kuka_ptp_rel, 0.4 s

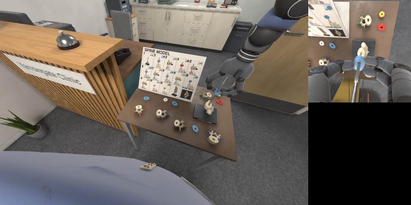R joints 133 33 -118 127 -62 26 -93, 596 -102 204, 0 7 -100, 8 -99 -7, 23, tips 0 -25 159, 15 20 160, -15 21 160. Torso joints 525. Base. Camera 124 28 575, 57 27 -78, 43 -90 0

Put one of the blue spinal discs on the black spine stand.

PTP_REL {A1 -0.14, A2 -0.04, A3 0.03, A4 0.14, A5 0.06, A6 -0.20, A7 0.17}
GRIP(8.1)
